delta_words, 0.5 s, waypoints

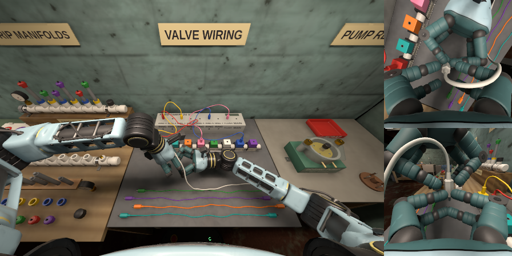R -75 466 233, -100 -6 -5, -6 2 100, 3, tips 19 -7 107, 19 12 109, -19 4 109, -19 -4 110. L -72 452 230, 25 96 13, 43 1 -90, 21, tips 18 18 109, 19 -18 109, -19 -19 109, -19 19 109. Base. Head 0 49. Camera 590, 0 75 66, 100 0 0

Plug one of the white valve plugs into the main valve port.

R right 0 close 3t500512492i500478465m500476469r500525468 L up 1 close 11t500490500i500502500m500510500r500490500 B500500500
